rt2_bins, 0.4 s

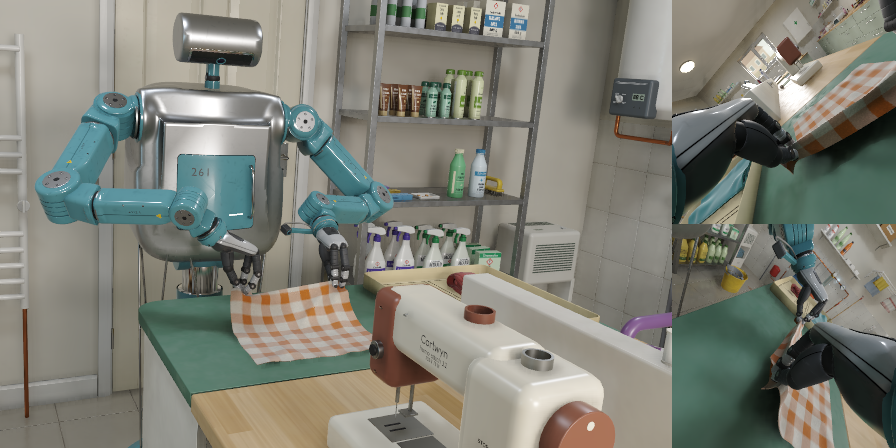R 426 -21 939, 0 12 -99, -3 99 12, 0, tips 14 40 125, 20 47 124, 4 51 126. L 434 203 938, 41 0 -91, -91 -2 -41, 0, tips 16 -36 125, 21 -49 125, 4 -49 126. Base. Camera 1838 -492 1417, -88 43 -21, 42 90 7

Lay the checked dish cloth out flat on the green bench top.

0 108 127 107 125 128 128 255 128 128 128 128 128 128 128 128 128 108 128 107 128 135 128 255 128 128 128 128 128 128 128 128 128 128 128 128
